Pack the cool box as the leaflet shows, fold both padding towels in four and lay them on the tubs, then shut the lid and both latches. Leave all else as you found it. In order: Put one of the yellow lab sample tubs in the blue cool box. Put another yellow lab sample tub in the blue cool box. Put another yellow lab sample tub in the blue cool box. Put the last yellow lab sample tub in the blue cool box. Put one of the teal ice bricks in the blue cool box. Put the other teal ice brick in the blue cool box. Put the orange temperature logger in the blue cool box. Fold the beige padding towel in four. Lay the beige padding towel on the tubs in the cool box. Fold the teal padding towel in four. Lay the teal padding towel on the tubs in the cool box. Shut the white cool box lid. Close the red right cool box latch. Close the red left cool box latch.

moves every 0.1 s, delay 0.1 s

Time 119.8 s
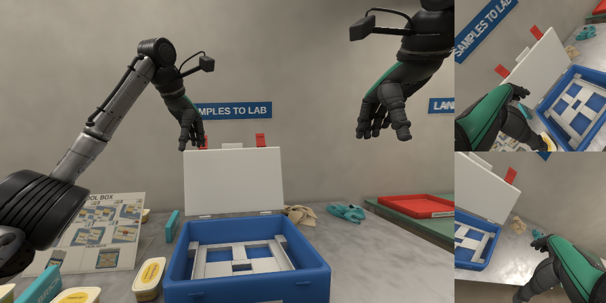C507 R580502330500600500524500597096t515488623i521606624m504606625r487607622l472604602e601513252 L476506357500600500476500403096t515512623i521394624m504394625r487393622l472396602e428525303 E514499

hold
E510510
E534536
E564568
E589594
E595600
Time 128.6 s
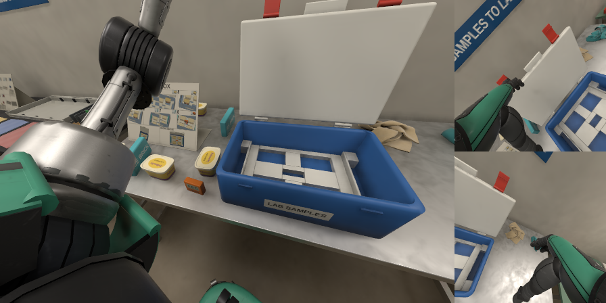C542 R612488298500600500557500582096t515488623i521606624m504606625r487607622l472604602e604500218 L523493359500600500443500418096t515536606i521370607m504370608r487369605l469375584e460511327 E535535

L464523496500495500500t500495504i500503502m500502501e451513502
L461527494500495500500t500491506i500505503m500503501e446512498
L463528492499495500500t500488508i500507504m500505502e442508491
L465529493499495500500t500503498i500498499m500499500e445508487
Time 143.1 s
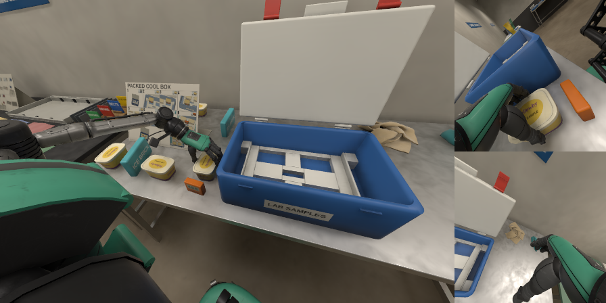C542 R613489298500600500557500582096t515488623i521606624m504606625r487607622l472604602e605500218 L471603353513599497404513525079t516498626i521403626m504405626r487403622l473405607e394535301 E535535

Li500518501
Lt499481500i500516501r501505500
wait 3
L499498500
Lr500506500
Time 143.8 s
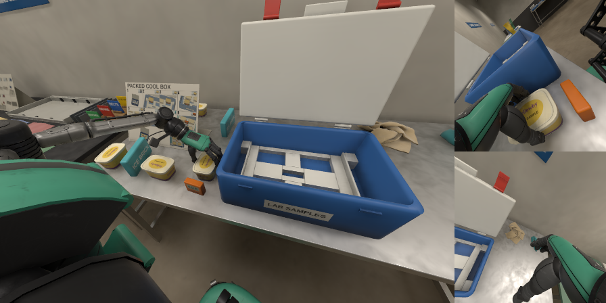C542 R613489298500600500557500582096t515488623i521606624m504606625r487607622l472604602e605500218 L471603353513599497404513525076t515497626i521406626m504407626r488405622l473407608e394535301 E535535

hold
hold
L499488499
L499476499
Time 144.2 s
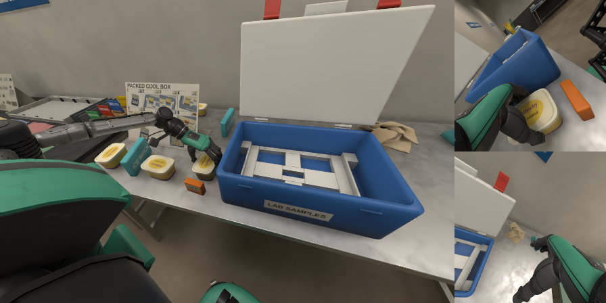C542 R613489298500600500557500582096t515488623i521606624m504606625r487607622l472604602e605500218 L471603353513599497404513525076t515498625i521406626m504407626r487405621l473407608e394535301 E535535

L499462499500498500500
L500453499500496500500e493498490
L502449499500492500500e492500489
L505449500500489500500
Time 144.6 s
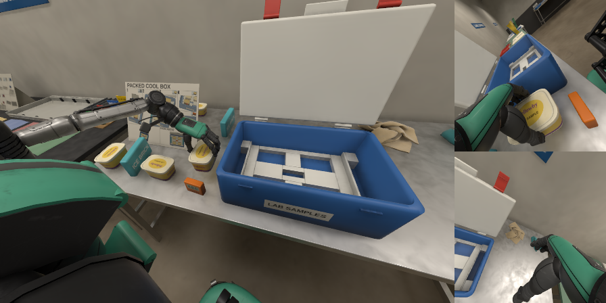C542 R612488298500600500557500582096t515488623i521606624m504606625r487607622l472604602e604499218 L471587353513599498403513521076t515498625i521406626m504407626r487405621l473407608e392533298 E535535

L508449501499487500500
L510451502499486500500
L513461502500484500500
L515474501500483500500
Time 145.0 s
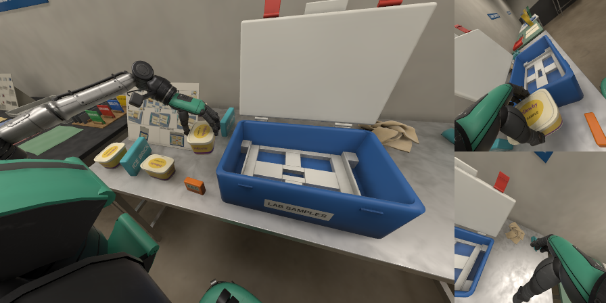C542 R612488298500600500557500582096t515488623i521606624m504606625r487607622l472604602e604499218 L474567354513599500401513502076t515498625i521406626m504407626r487405621l473407608e390533295 E535535

L516486500500482500500
L516492499500482500500
L518495497500482500500
L520496497501482500500
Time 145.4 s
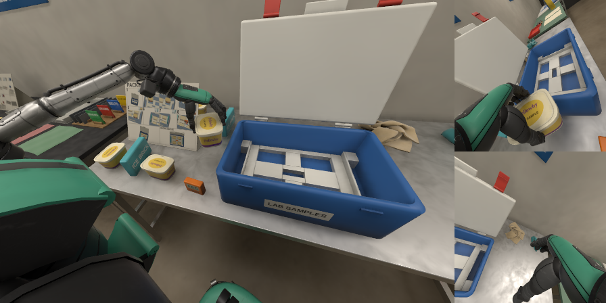C542 R612488298500600500557500582096t515488623i521606624m504606625r487607622l472604602e604500218 L481562354512599503404512477076t515498625i521406626m504407626r487405621l473407608e390532294 E535535

L523496497501482499500
L526496498500482499500
L528495499500482500500
L528496500500482500500
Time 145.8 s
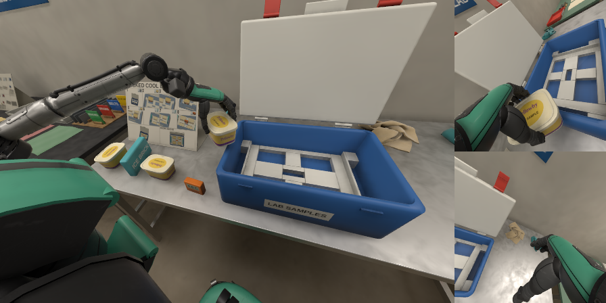C542 R612488298500600500557500582096t515488623i521606624m504606625r487607622l472604602e604500218 L490561353511599506413513453076t515498625i521406626m504407626r487405621l473407608e392532297 E535535

L529496500500482500500t498479501i500514501
L531497500500482500500
L532496499501482500500
L532496498501482499500
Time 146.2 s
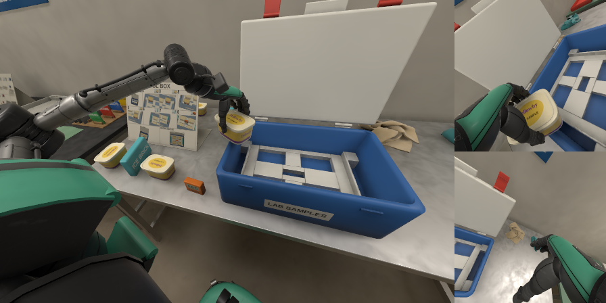C542 R612488298500600500557500582096t515488623i521606624m504606625r487607622l472604602e604499218 L503560354509599508428512432077t514498626i521406626m504407626r487405621l473407608e399533307 E535535

L532496499501482499500e536500529
L533498500500482500500
L535500502500482500500
L537505503500482500500t501479501m500503500
